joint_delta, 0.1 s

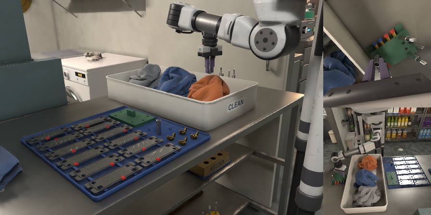R joints 20 100 100 80 78 82 -56, 546 -513 115, 0 0 -100, -67 -74 0, 14. Torso joints 663. Base. Camera 205 821 403, 39 -86 -33, -91 -40 -3

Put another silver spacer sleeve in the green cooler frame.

R502478518500518478497493 B500500500
